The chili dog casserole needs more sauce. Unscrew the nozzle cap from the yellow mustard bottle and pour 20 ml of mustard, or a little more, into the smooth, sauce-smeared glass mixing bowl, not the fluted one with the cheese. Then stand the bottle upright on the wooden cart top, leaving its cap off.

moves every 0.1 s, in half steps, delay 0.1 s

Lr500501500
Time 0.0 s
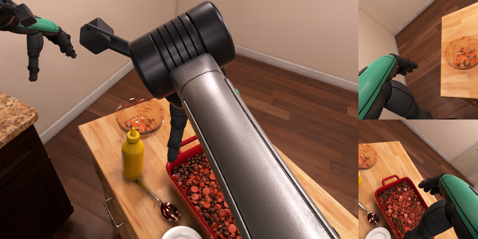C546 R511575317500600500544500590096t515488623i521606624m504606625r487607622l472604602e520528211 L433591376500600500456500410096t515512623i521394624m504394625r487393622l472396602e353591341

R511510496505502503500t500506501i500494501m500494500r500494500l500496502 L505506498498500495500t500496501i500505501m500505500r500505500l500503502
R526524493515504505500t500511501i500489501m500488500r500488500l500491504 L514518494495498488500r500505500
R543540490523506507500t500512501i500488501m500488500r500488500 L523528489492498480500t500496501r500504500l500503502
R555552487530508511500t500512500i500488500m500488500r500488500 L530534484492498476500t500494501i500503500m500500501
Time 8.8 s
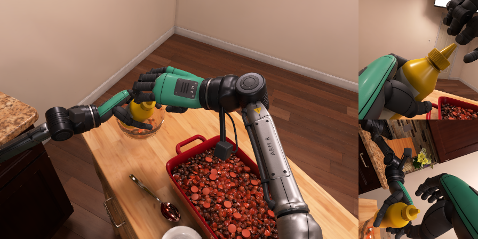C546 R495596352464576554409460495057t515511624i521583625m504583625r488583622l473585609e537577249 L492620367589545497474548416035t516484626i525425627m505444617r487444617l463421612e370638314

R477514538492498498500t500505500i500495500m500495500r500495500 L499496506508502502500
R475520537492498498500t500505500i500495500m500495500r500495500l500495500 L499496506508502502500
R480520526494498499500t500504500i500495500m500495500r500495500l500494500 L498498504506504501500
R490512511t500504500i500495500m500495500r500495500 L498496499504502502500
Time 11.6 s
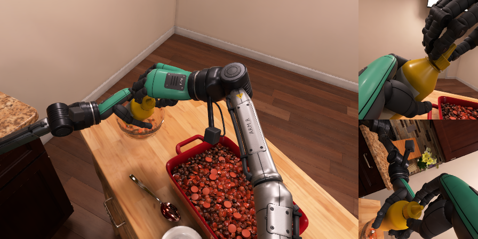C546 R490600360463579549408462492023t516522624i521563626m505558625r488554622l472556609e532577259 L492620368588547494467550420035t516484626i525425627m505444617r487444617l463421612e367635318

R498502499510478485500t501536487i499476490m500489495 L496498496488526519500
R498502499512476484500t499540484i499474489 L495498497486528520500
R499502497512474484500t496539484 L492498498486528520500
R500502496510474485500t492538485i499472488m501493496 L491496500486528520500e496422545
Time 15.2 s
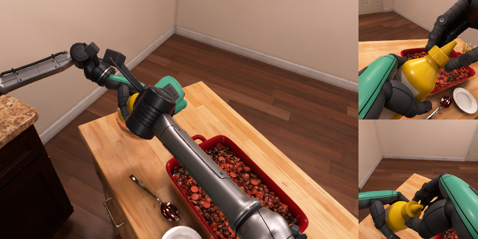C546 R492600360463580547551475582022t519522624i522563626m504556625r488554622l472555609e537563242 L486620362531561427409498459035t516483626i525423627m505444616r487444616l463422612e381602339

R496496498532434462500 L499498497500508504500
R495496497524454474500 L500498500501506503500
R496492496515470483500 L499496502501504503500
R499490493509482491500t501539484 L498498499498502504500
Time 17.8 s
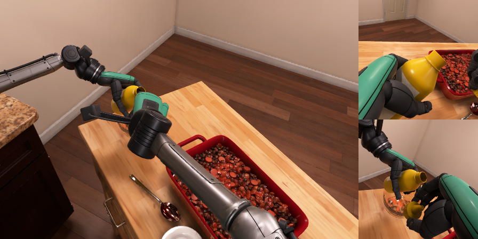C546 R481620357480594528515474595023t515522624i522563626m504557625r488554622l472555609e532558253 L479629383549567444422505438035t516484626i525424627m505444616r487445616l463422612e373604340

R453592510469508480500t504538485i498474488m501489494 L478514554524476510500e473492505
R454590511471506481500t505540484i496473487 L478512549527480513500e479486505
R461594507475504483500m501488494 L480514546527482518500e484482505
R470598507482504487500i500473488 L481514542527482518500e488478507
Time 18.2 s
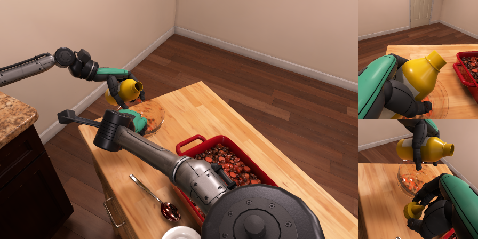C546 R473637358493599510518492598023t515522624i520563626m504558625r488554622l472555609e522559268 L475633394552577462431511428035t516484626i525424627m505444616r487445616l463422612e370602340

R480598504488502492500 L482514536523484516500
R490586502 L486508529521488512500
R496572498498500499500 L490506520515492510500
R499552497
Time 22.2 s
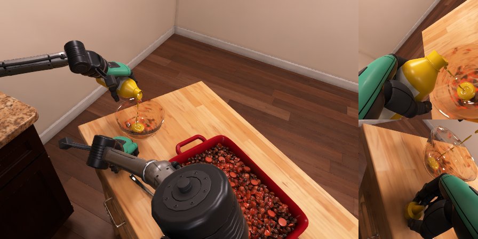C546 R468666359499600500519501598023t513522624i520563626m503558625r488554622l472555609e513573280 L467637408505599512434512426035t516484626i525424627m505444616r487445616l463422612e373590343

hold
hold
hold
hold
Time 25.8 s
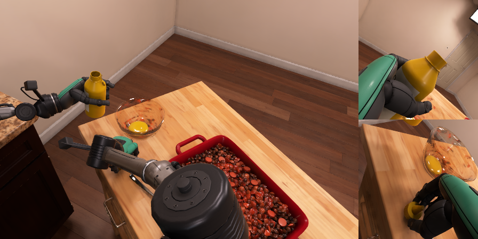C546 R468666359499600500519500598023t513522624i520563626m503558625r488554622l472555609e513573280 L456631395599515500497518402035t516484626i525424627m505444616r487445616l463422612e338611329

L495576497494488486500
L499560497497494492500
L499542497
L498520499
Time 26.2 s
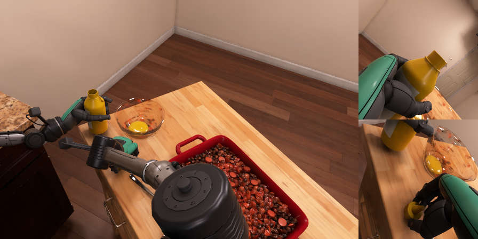C546 R468666359499600500519501598023t513522624i520563626m503558625r488554622l472555609e513573280 L455647395600502508507513401035t516484626i525424627m505444616r487445616l463422612e344621325

hold
hold
hold
hold
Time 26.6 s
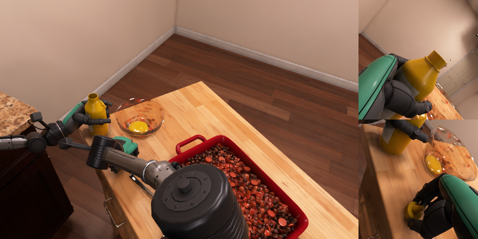C546 R468666359499600500519500598023t513522624i520563626m503558625r488554622l472555609e513573280 L455648395600502508508514401035t516484626i525424627m505444616r487445616l463422612e344622325

L500500500
Rt504528492m501492497
hold
hold
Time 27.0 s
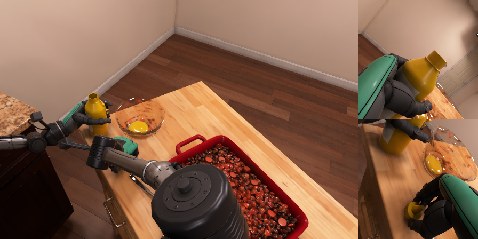C546 R468666359499600500519500598023t514522624i520563626m503558625r488554622l472555609e513573280 L455649395600503508508514401035t516484626i525424627m505444616r487445616l463422612e344622325

hold
hold
hold
hold
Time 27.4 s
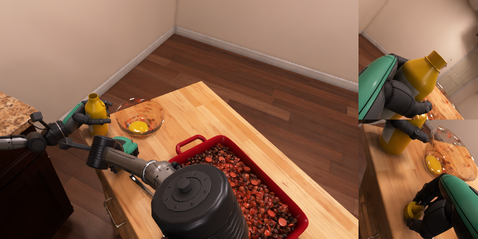C546 R468666359499600500519500598023t515522624i520563626m503558625r488554622l472555609e513573280 L455649395600503508508514401035t516484626i525424627m505444616r487445616l463422612e344622325

hold
hold
hold
Rt501528492
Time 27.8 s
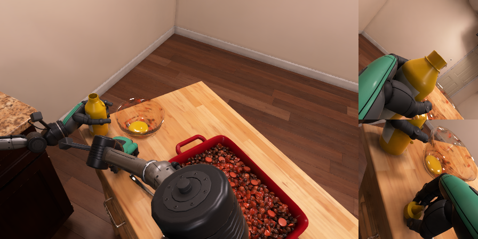C546 R468666359499600500519500598023t515522624i520563626m503558625r488554622l472555609e513573280 L455649395600503508508514401035t516484626i525424627m505444616r487445616l463422612e344622325

hold
hold
hold
hold
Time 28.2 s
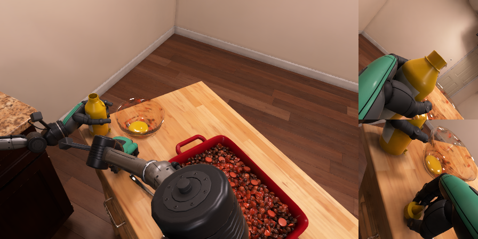C546 R468666359499600500519500598023t514522624i520563626m503558625r488554622l472555609e513573280 L455649395600503508508514401035t516484626i525424627m505444616r487445616l463422612e344622325

hold
hold
hold
hold
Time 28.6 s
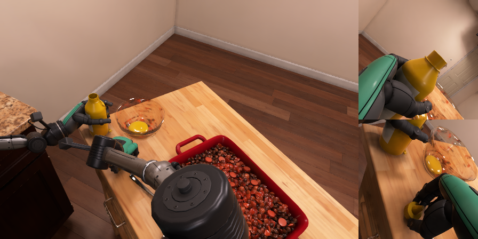C546 R468666359499600500519500598023t514522624i520563626m503558625r488554622l472555609e513573280 L455649395600503508508514401035t516484626i525424627m505444616r487445616l463422612e344622325

hold
hold
R500502500t501520496i500485495m501494498 Lt496484499i500504500m500506496r501507496l502504501
Rt500506499i500495499m500498499 L499500502t499495500i500501500m500502499r500502499l501501500
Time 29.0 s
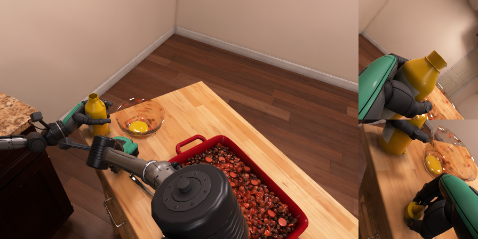C546 R468666359499600500519500598023t514522624i520563626m503558625r488554622l472555609e513573280 L455649395600503508508514401035t516484626i525424627m505444616r487445616l463422612e344622325

R500502500t500499500i500501500m500501500r500501500l500501500 Lt500501500i500499500m500499500r500499500l500499500
Ri500502500r500502500l500502500 L499500502i500499500m500499500r500499500l500499500
Rt500499500m500502500r500503500l500503500 Lt499499500i500498500m500498500r500498500l500498500
Rt500498500i499502500m500503500r500503500l500503500 L498498504t499500500i500498500m500498500r500498500l500498500
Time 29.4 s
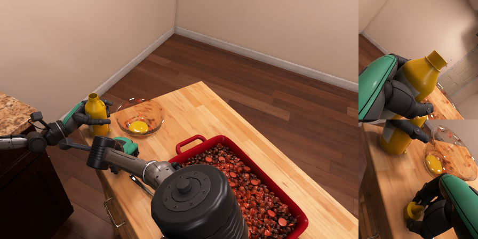C546 R468666359499600500519500598027t514519624i520565626m503559626r488554622l472556609e513574280 L455649395600503508507513401041t517488626i525422627m505443617r487443617l463421612e344622325

R500498500t500496499i500506499m500509499r500508500l500507500 Lt498502499i499495499m500491502r500490501l499493498
R500492500t501493499i500511499m500515499r500518500l500516500 Lt498505498i498492498m500480505r499480503l504485495
R502472501t501493500i501512500m501516500l500520500 L501498503t498509498i497489498m500472506r501476504l508478491
R502450501t501497500m501511500l500516500 Lt499512498i497488499m499476504r501477503l506485494
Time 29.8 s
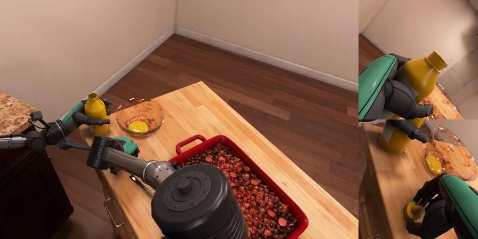C546 R468665359499600500519501598043t514514624i520574625m503571625r488568622l472569609e514572280 L454649396600503508508513401055t516492625i524415626m505428622r486427620l464409609e344621325

R502430501t501501501i501504500r500509500l500509500 L502498501t499514500i498488500m499479502r501479501l504491496
R505416498 L497498501t500512500i499492501m499484501r500483500l503497499
R516412490 L485496499r500489500
R530414484t500501500 L468494497t500502500i500497500r500494500
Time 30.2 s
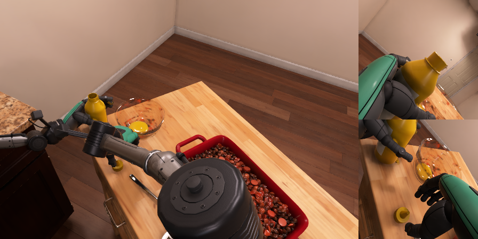C546 R469649359499600500519500598050t515514624i521579625m504579625r488579622l472582609e517563275 L454648396600503508507513401093t515508624i521400626m504400625r487401622l471397603e343621325

R542424478 L449492495
R548436475 L434492494
R545450477 L423486493
R535462484 L423472493
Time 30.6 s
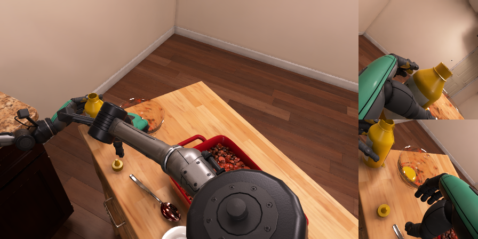C546 R478634354499600500519500598050t515514624i521580625m504579625r488580622l472582609e524556265 L442647395600503508508513401096t515509624i521398625m504398625r487397622l472396602e333616323

R520480492 L436450495e443448490
R506494496 L454434498e453448492
L471434499e464458491
L483446498e475468492
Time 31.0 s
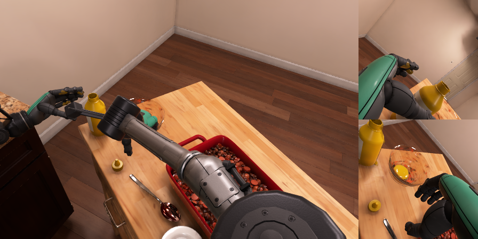C546 R482631353499600500519500598050t515514624i521580625m504579625r488580622l472582609e525555262 L430636394600503508508513401096t515509624i521398625m504398625r487397622l472396602e322606320

L492468498
L498488499l500501501
Ll501502501
hold
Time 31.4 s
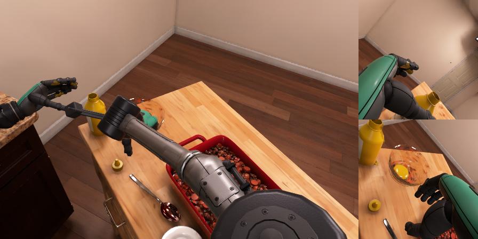C546 R482631353499600500519500598050t515514624i521580625m504579625r488580622l472582609e525555262 L428630394600503508508513401096t515509624i521398625m504398625r487397622l472396603e320603320

Ll500501501
hold
hold
hold
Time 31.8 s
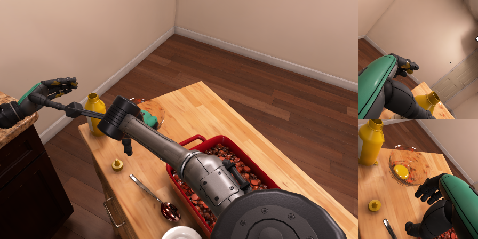C546 R482631353499600500519501598050t515514624i521580625m504579625r488580622l472582609e525555262 L428630394600503508508513401096t515509624i521398625m504398625r487397622l472398604e320603320

hold
hold
hold
hold
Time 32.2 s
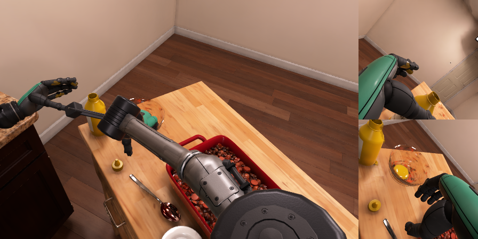C546 R482631353499600500519500598050t515514624i521580625m504579625r488580622l472582609e525555262 L428630394600503508508513401096t515509624i521398625m504398625r487397622l472398604e320603320

hold
hold
hold
hold
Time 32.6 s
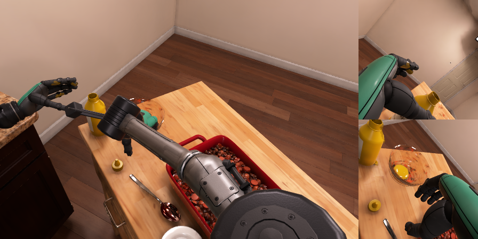C546 R482631353499600500519500598050t515514624i521580625m504579625r488580622l472582609e525555262 L428630394600503508508513401096t515509624i521398625m504398625r487397622l472398604e320603320

hold
hold
hold
hold
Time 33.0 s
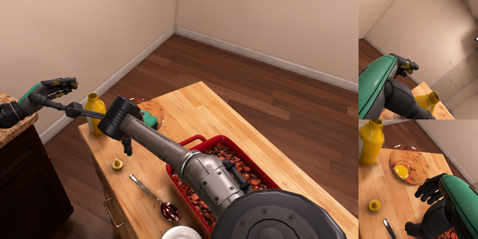C546 R482631353499600500519500598050t515514624i521580625m504579625r488580622l472582609e525555262 L428630394600503508508513401096t515509624i521398625m504398625r487397622l472398604e320603320

done
